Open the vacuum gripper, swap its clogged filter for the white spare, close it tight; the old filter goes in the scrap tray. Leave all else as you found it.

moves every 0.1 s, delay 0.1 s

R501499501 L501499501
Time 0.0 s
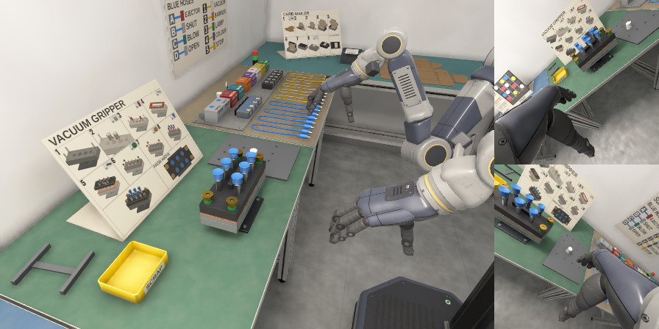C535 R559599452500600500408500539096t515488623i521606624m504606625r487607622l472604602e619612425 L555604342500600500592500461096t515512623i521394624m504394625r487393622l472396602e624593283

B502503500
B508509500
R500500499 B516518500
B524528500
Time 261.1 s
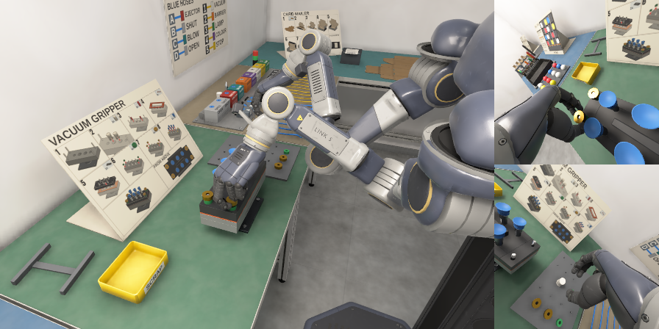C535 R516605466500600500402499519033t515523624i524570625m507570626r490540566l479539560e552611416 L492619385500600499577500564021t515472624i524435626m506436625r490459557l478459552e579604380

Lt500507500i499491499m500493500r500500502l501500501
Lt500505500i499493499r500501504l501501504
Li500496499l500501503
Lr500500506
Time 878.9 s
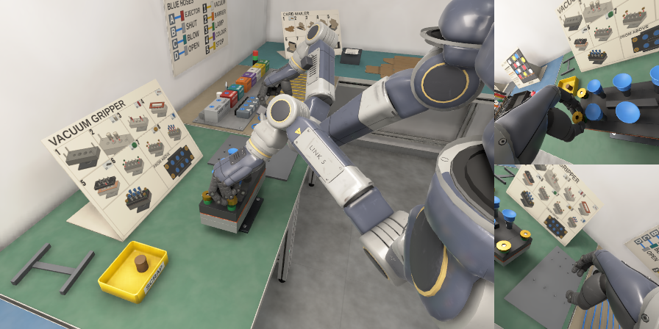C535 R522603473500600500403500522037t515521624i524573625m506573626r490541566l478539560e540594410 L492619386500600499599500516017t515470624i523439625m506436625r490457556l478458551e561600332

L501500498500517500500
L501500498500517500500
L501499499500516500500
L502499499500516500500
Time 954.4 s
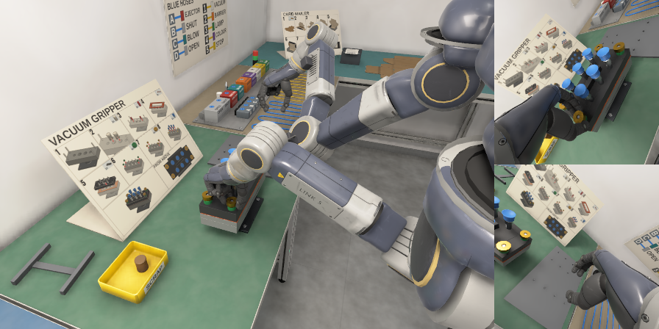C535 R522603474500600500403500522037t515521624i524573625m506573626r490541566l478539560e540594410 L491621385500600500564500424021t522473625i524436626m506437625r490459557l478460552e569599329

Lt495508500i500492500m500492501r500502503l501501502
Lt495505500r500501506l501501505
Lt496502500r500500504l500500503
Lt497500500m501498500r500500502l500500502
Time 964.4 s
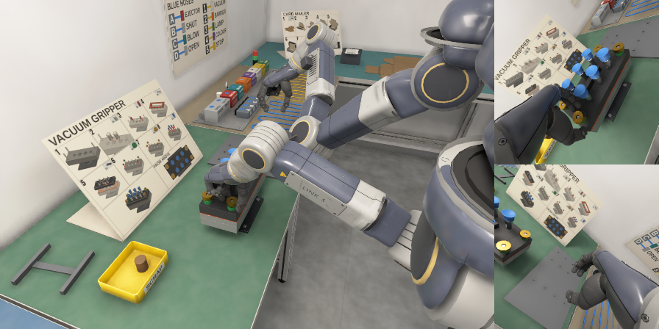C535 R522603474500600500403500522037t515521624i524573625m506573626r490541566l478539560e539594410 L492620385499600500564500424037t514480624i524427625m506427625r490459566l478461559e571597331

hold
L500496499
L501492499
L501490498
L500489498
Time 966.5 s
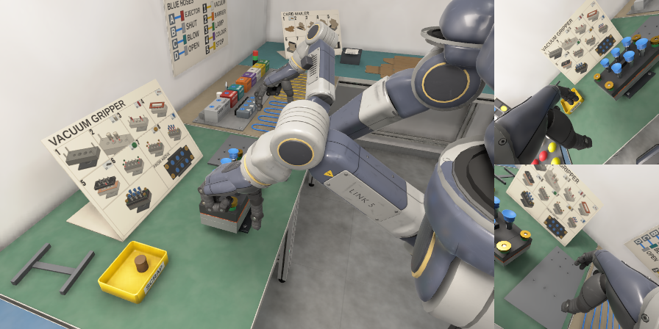C535 R522603473500600500403500522087t515496625i524599626m506598626r490541566l478539560e540594410 L496600352499600500586501449088t515504625i524401626m506402626r490459566l478461560e577594330

Ri500505499 L523498477500494499500
L524498477500494500500e499524468
L524497477499494500500e475541459
L522498478499495500500e465538461
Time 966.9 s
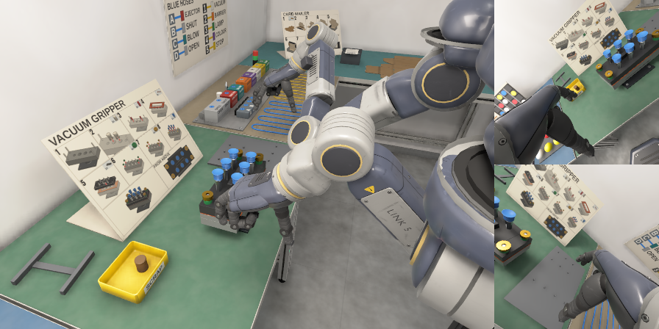C535 R522603474500600500403500522096t515487623i524606624m506606625r490541566l478539560e540594410 L506598342499600500590501457096t515512623i524394624m506394626r490459566l478461560e581600319

L513500486500497499500e477520477
L505501495
hold
hold
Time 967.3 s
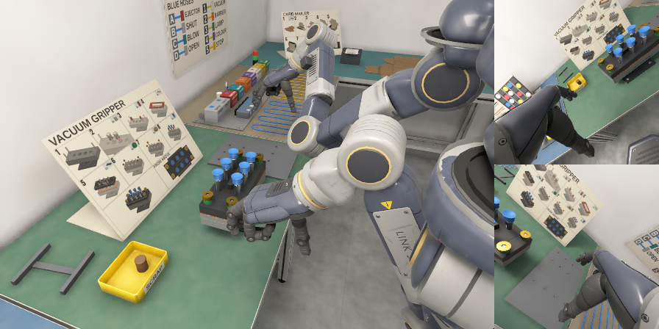C535 R521603473500600500403500522096t515487623i524606624m506606625r490541566l478539560e540594410 L510598338499600500592501461096t515512623i524394624m506394626r490459566l478461560e571611307

hold
hold
hold
R501499498
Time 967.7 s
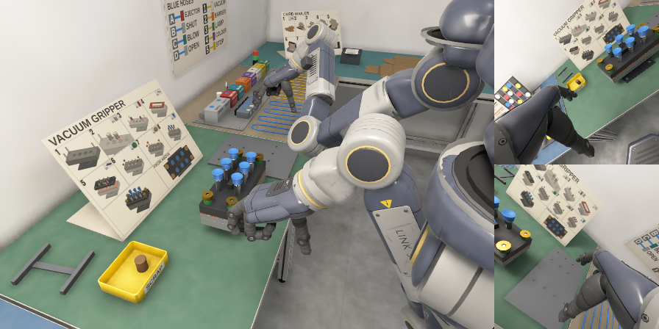C535 R522603473500600500403500522096t515487623i524606624m506606625r490541566l478539560e540594410 L510598338500600500592500461096t515512623i524394624m506394626r490459566l478461560e571611307

R501499498
hold
hold
hold
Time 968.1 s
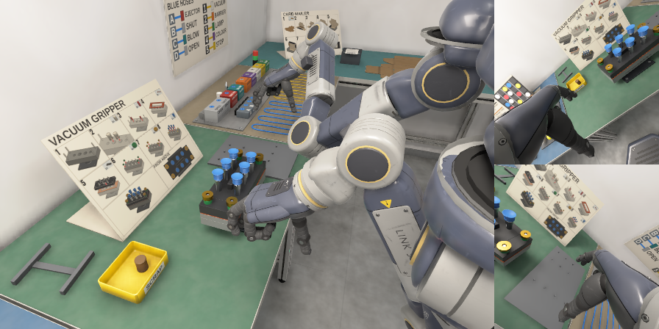C535 R522603473500600500403500522096t515487623i524606624m506606625r490541566l478539560e540594410 L510598338500600500592500461096t515512623i524394624m506394626r490459566l478461560e571611307

hold
hold
hold
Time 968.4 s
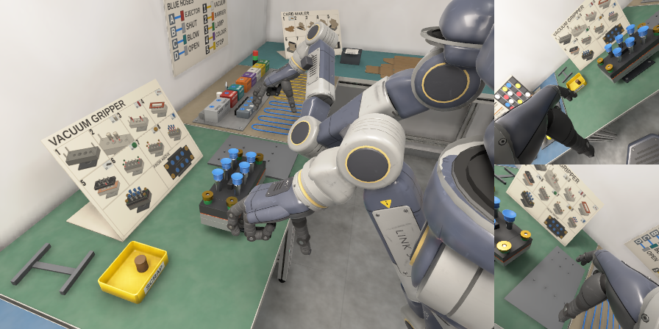C535 R522603473500600500403500522096t515487623i524606624m506606625r490541566l478539560e540594410 L510598338500600500592500461096t515512623i524394624m506394626r490459566l478461560e571611307

hold
hold
hold
hold
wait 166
done
